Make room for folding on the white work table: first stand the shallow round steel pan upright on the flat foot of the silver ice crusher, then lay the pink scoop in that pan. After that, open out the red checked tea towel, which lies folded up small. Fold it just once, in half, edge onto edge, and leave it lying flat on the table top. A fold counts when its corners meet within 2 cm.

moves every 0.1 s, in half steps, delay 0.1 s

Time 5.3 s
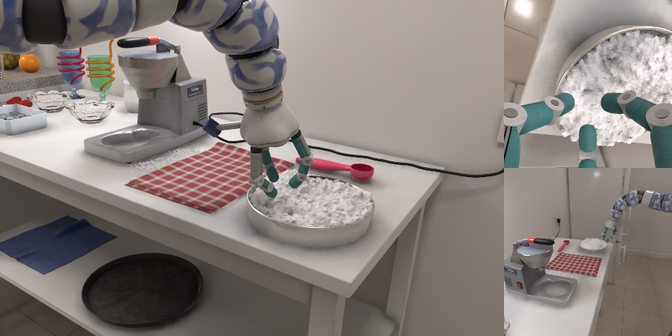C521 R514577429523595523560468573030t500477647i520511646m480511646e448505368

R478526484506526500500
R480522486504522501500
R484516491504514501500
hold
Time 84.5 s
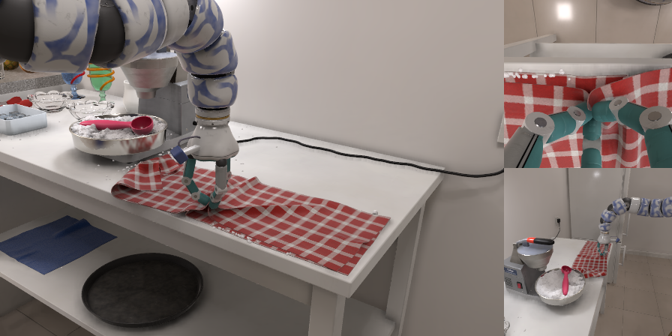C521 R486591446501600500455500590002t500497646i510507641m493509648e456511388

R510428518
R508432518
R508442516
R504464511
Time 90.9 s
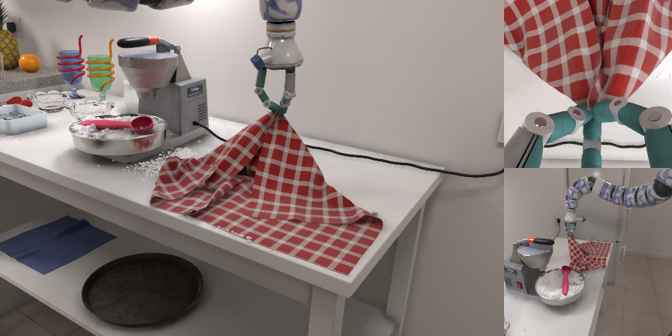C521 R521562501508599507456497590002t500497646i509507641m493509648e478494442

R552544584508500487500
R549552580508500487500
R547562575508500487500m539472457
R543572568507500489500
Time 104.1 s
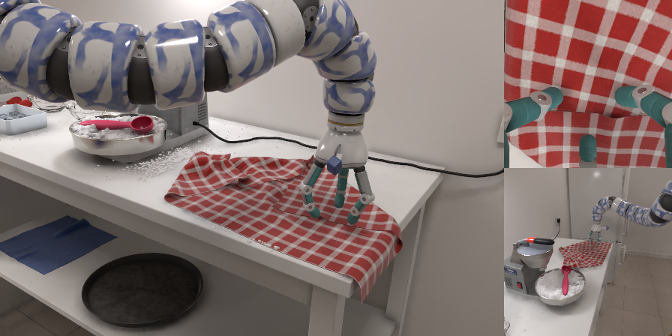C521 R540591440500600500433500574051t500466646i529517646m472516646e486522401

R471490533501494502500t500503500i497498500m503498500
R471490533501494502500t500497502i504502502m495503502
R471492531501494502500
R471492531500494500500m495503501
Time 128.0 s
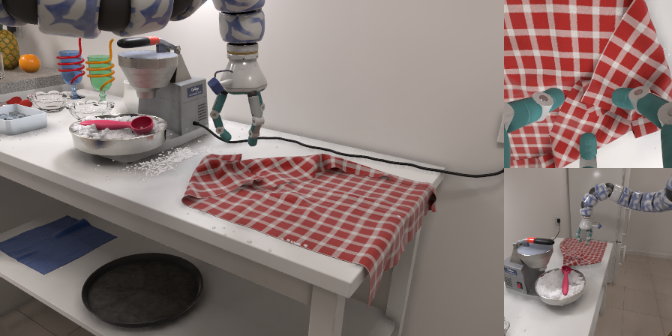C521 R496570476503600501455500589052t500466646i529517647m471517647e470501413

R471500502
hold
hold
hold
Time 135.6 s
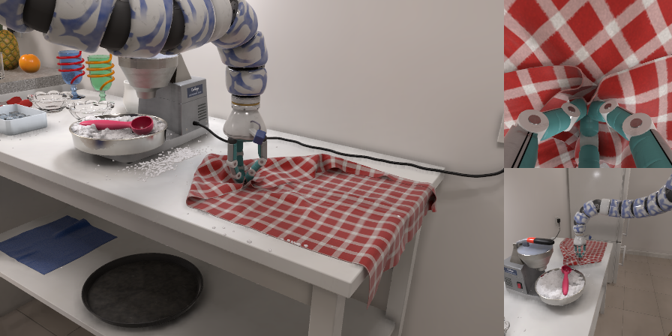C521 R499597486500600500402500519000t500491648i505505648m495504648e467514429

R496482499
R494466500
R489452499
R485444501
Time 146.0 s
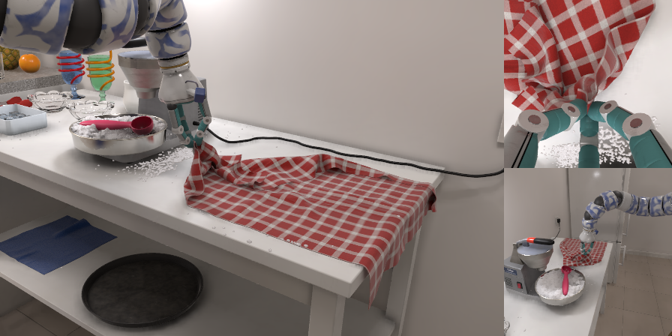C521 R468577486522597511403523494000t500491648i505505648m495504648e453509413

R399506501508476474500e429528478
R403512500505478473500i462476458e435524482
R405520501505478473500e439524489
R411526501505480473500e439534494
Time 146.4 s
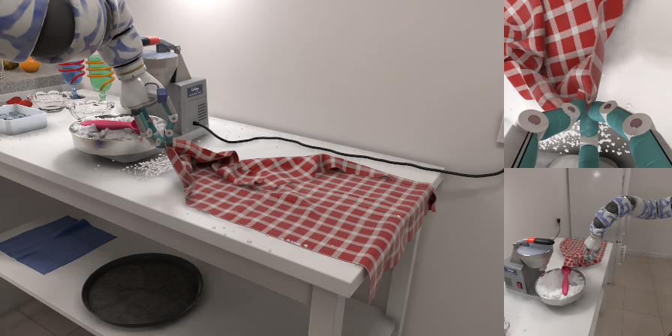C521 R451579487537591519410541482000t500491648i504505648m495504648e442513410

R420532500504484475500e441540495
R432532500503486478500e454536501
R441534499500488483500e469528509
R449536501501490485500
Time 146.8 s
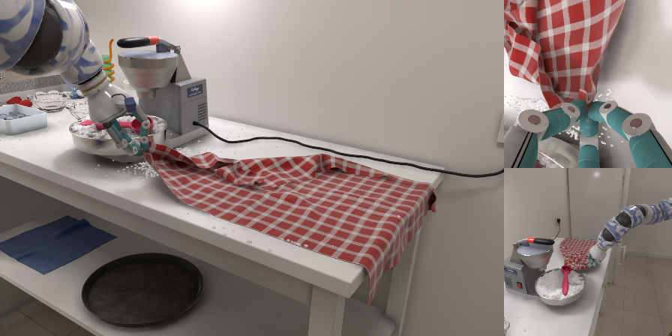C521 R440585487546585523418551475000t500491648i504505648m495504648e434519410

R456542501501490485500
R464546500500492487500
R470548500501494489500
R477538502500496494500
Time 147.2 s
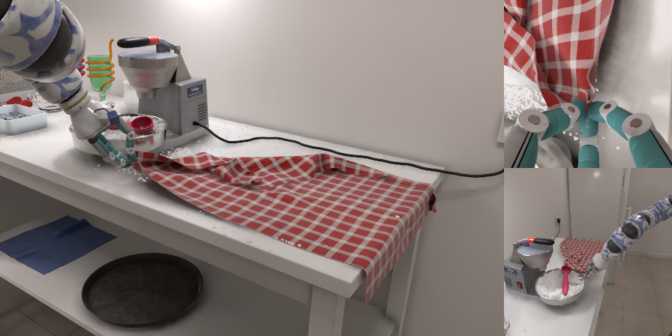C521 R435591487551582526422557473000t500491648i504505648m495504648e432522413

R485524501501498496500
hold
hold
hold
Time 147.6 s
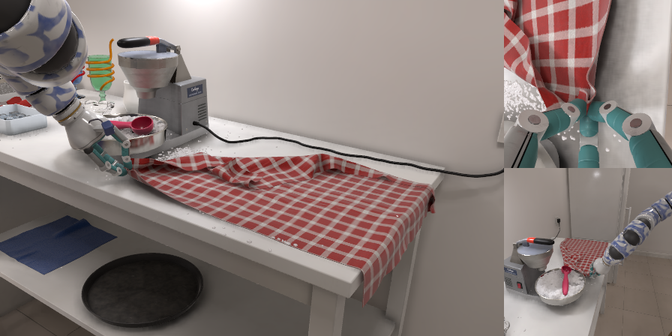C521 R434594487552581527424558472000t500491648i504505648m495504648e432523414

hold
hold
hold
R498500501
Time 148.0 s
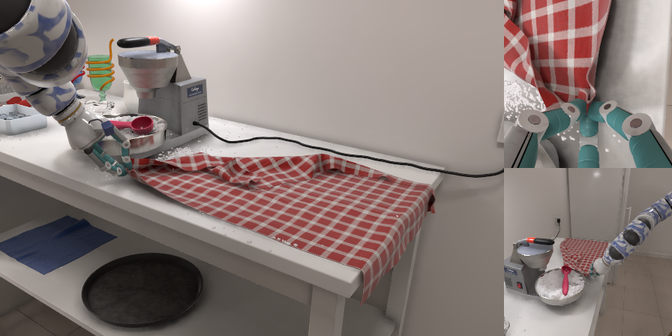C521 R434594487552581526424558472000t500491648i504505648m495504648e432523414

hold
hold
R496500501t500536473i463476459m539476457
Rt500526482i472482472m529482471
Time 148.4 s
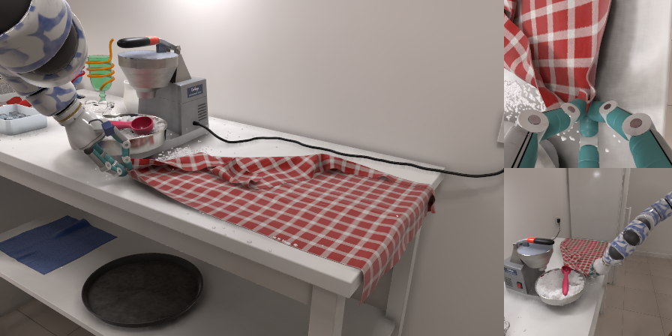C521 R434595487552581526424558472000t500491648i504505648m495504648e432524414

Rt500505493i494495491m507495490
Rt500489498i512505498m489505497
Rt500487499i515506500m486507499
Rt500486501i517508502m484508501
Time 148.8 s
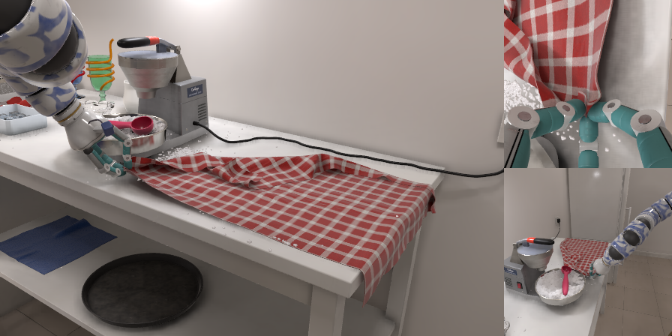C521 R434595487552581526424558472015t500483646i512508645m488507645e431524414

Rt500495501i508504502m492504502
Ri502501501m498501501
hold
Rt500501500
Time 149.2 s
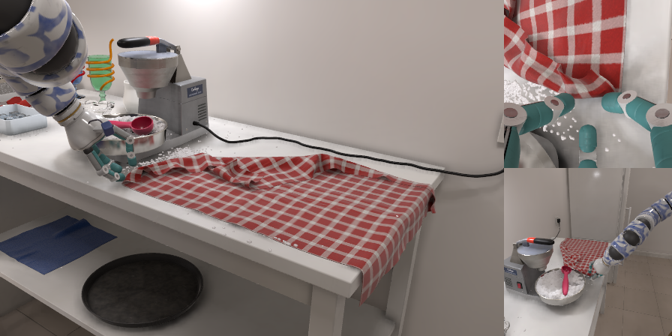C521 R434595487552581526424558472030t500477647i520511647m480511646e431524414

hold
hold
R495482498502502506500t500495500i504502500m496503500e506484494
R492464494502504512500t500488500i510506500m490506500e508474487
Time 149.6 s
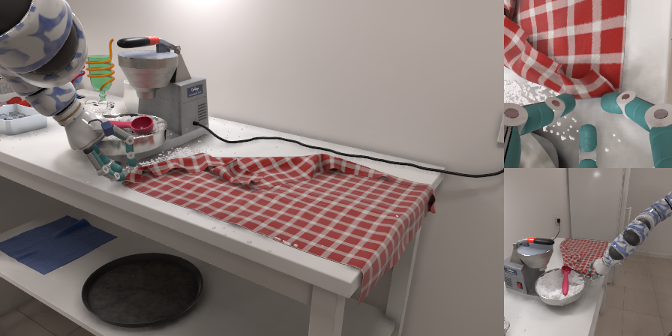C521 R433594487552581526423558472031t500477647i520512647m480512646e432523414

R494454494503508516500e505474477
R495456493503508514500
R494462496503506514500e480508467
R497466497503506514500e451536458
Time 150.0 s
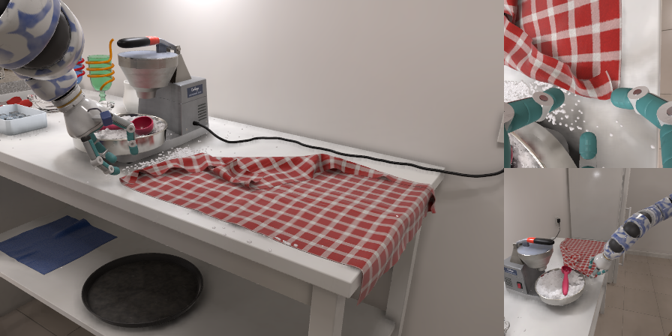C521 R432587485545585525417551477052t500466647i529517647m471517646e432520411

R503468501504508511500e425558454
R506470506506508511500e408564466
R512478504505508507500e397562478
R517488494501510508500e392554489
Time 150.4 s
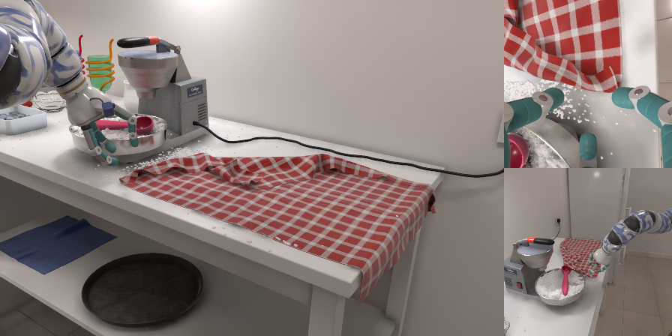C521 R433583486541587526413546481052t500466647i529517647m471517646e418530405

R518492492500510506500e394542501
R517490494500510506500e399532514
R516490497500510506500e405522525
R519490493499510509500e406512535
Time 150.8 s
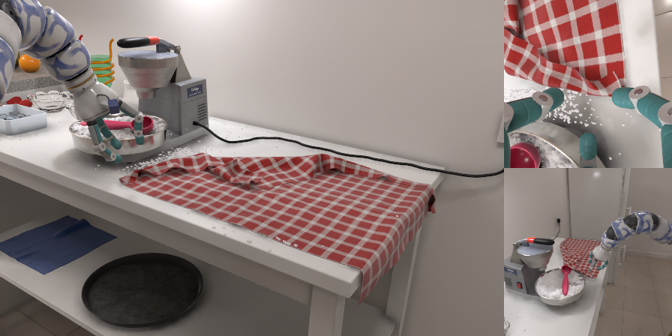C521 R436581485539589524411542486052t500466647i530517647m471517646e401536406

R526490491498514511500e408502553
R537488491499520515500e419492571
R545484491498524520500e439482587
R556480491500528523500e463472606
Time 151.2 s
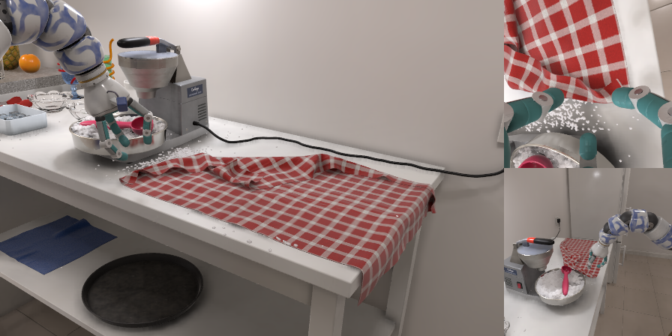C521 R442580483533592520406534494052t500466647i530517647m471517646e388535416

R565474492498532526500e489464620
R572472494499534528500e509454635
R574474493499536528500e529448638
R579476496498538526500e544442639
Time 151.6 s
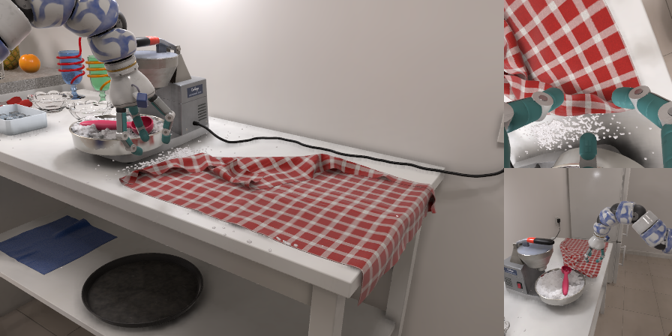C521 R453576482521597514403519512052t500466647i530517647m471517646e387529436

R584482498496540525500e562438635
R590486503495540521500e581442624
R592492504492540520500e599452601
R599494506493542517500e612462580
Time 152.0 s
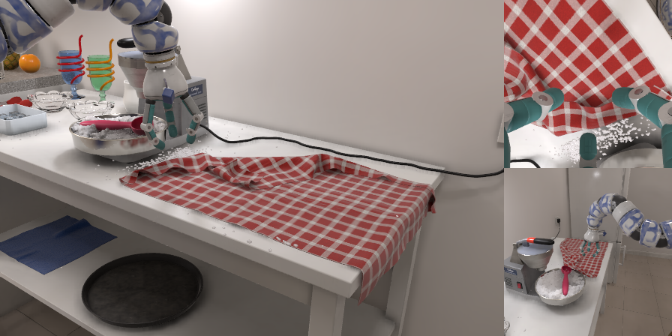C521 R467574482511599509406507534052t500466647i530517647m471517646e399520457

R599498506493542515500e616464566
R595498505494540513500e609458559
R582500505493536511500e598456551
R569496504494530508500e581458540
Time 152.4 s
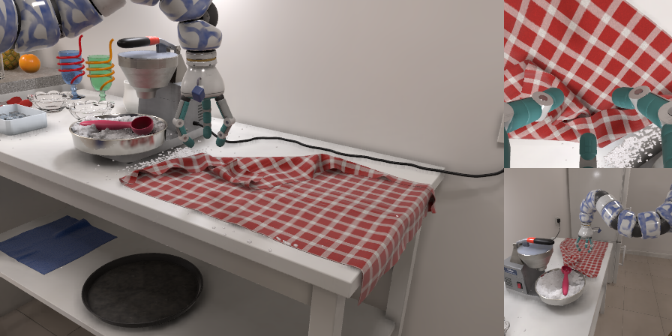C521 R484575483502600502417501556052t500466647i530517647m471517646e417513467

R551496506496522508500e563462529
R530496502e540474518
hold
R504496501
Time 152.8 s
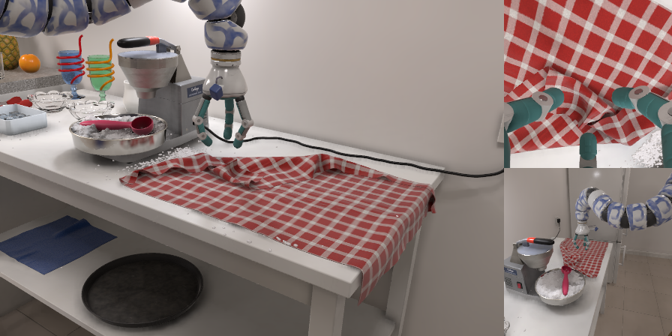C521 R490574484500600500421500562052t500466647i530517647m471517646e425508471

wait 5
R498496501
hold
hold
hold
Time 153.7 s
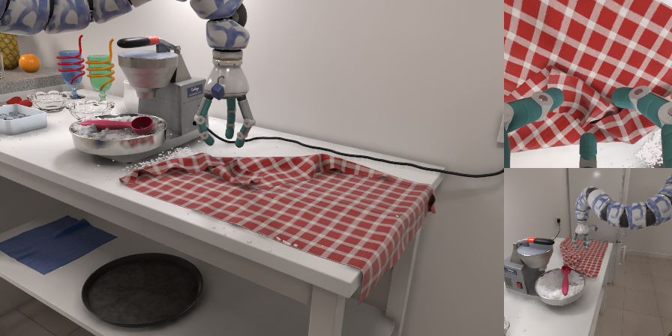C521 R490574484500600500421500562052t500466647i530517647m471517646e425508471

R498500501500508500500
R501502502500516500500e503486508
R504504505500526500500e504478511
R506506506500532500500
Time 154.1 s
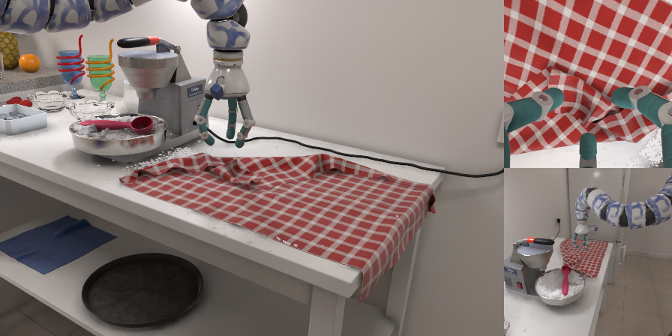C521 R491575484500600500426500567052t500466647i530517647m471517646e426506472

R505508507500536500500
R506508506499538498500
R508508506499540498500
R509508507501540497500
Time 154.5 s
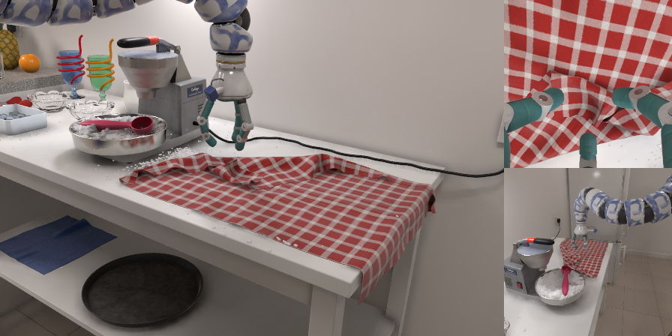C521 R492576485500600500442500581052t500466647i530517647m471517646e427505473

R509508507502538499500e511492502
R507508508502538499500
R505508509500538500500
R505508507500538500500
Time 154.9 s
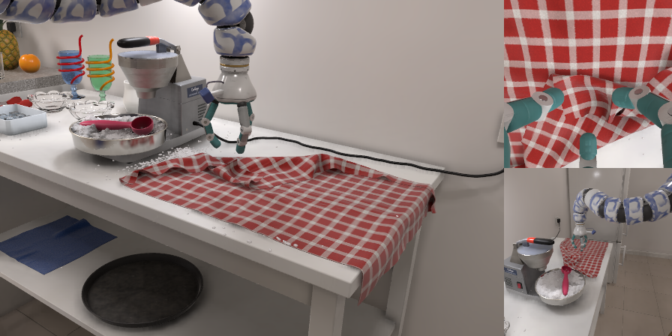C521 R494578487500600500461500592052t500466647i530517647m471517646e429504474

R506508506500538500500
R508508506500538500500
R509508507500540500500
R509508507502540499500
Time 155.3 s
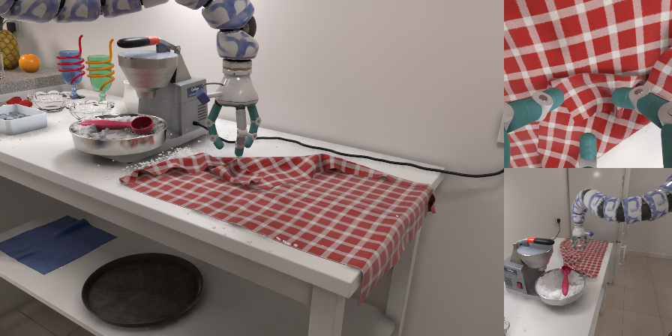C521 R495580488500600500482500598052t500466647i530517647m471517646e431505473

R507508508502538499500
R507508508502538499500
R507508508500538500500
R508506506499536498500
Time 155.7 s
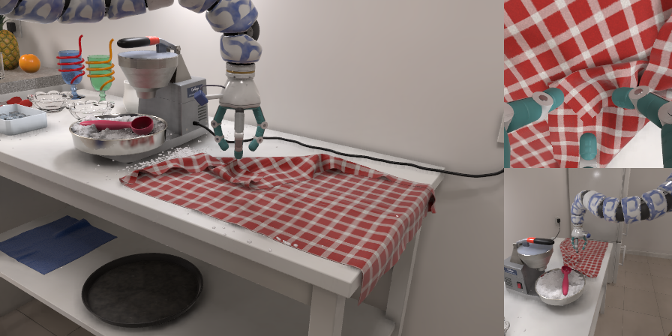C521 R497582489500600500504500600052t500466647i530517647m471517646e433505473

R506504506499530498500
R503502503500524500500
R501502502500516500500
hold
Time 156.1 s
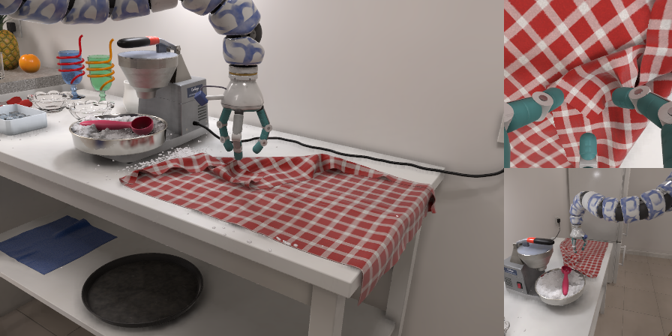C521 R498583490500600500519500598052t500466647i530517647m471517646e434506473

hold
hold
hold
R501512502502492499500
R505526502500486500500
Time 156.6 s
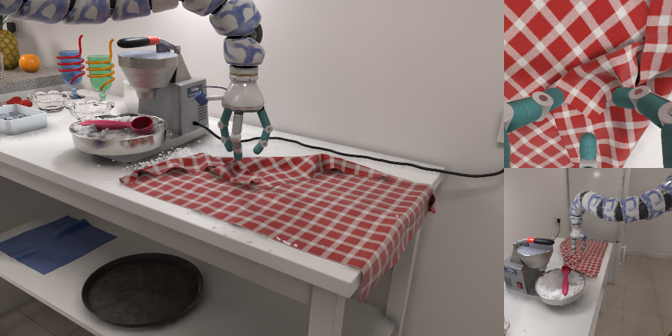C521 R499584490500600500518500598052t500466647i530517647m471517646e434506473

R510542503500480500500
R510548505500480500500
R508548504502484499500
R505542502502488499500
